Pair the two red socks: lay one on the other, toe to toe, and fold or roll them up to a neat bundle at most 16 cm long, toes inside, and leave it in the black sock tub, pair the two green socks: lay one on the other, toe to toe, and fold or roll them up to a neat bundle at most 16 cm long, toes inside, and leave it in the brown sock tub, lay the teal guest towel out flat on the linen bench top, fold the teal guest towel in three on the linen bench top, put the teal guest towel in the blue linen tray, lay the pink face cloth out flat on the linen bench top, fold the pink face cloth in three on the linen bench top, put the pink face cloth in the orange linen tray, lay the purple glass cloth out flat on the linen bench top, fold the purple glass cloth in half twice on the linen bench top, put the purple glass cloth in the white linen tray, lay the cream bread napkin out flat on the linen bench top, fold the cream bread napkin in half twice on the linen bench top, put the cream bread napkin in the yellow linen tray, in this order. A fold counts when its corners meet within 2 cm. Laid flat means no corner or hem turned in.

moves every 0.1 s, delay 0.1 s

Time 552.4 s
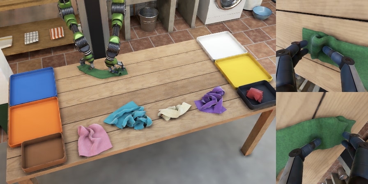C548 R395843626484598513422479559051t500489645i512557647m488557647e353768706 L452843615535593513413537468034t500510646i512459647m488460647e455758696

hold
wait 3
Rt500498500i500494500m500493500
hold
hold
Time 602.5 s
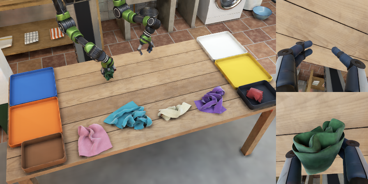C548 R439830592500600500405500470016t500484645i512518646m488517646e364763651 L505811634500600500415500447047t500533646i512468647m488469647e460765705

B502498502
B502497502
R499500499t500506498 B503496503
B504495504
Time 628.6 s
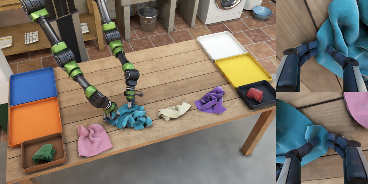C548 R449844502500600500402500479019t500483645i512520646m488518646e378762561 L480844530500600499485499401019t500517645i512481646m488481646e446769625

Rt500505500i500495500m500496500 Lt500496501i500504501m500504501
Rt500505500i500495500m500495500 Lt500496501m500504501
Rt500504500i500495500 Lt500496500i500504500m500504500
Rt500504500i500495500m500495500 Lt500494500i500505500m500506500
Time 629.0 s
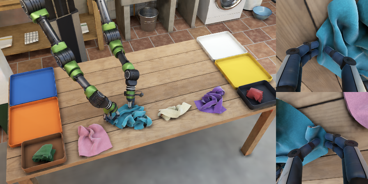C548 R449844502500600500402500479010t500487645i512515646m488514646e378762561 L480844530500600499485499401011t500513646i512484647m488485647e446769625

Rt500505500i500495500m500495500 Lt500494500i500505500m500506500
Ri500495500 Lt500495500i500505500
Rt500505500i500495500m500495500 L500502502t500498499i500506499m500506499
Rt500505500i500495500m500495500 Li500507499m500503499
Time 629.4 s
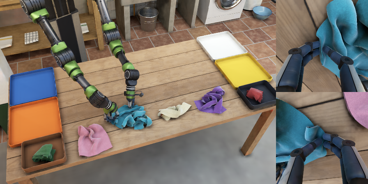C548 R449844502500600500402500479001t500492645i512510646m488510647e378762561 L480844530500600499485499401005t500510647i512488647m488488648e446769625

Rt500505500i500495500m500495500
Rt500501500i500495500m500494500 Li500507499
Rt500500499i500495500m500498499 Lt500498499i500507499
Ri500494500 Lt500495498i500504498m500504498
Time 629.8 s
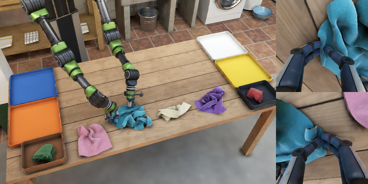C548 R449844502500600500402500479000t500493647i512506647m488508648e378762561 L480844530500600499485499401004t500511646i512491648m488489647e446769625

Rt500505498i500498499m500496498 Lt500491496i500506497m500507497
Rt500508497i500497498m500493498 Lt500489496i500507497m500508497
Rt500511496i500495497m500491497 Lt500490496i500507497
R498501502 L500501502
R498498502 L500497502
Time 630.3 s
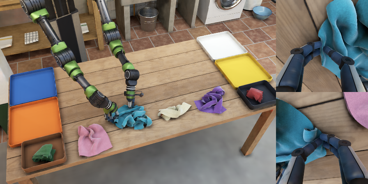C548 R449844502500600500402500479000t500493646i512503646m488508647e378762561 L480844530500600499485499401003t500511646i512491647m488489647e446769625

R498493502 L500492502
R498485502 L500485502
R498478502 L499478501
R498474502 L499474502
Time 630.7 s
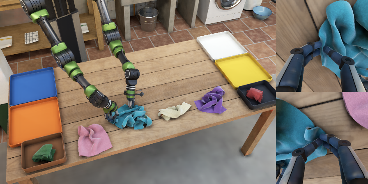C548 R449842502500600500402500479000t500494646i512503646m488508647e377764562 L480842530500600499485499401003t500511646i512491647m488489647e446769625

R499473501 L499473502
R499478501 L500477502
R499483501 L500483501
L500490501
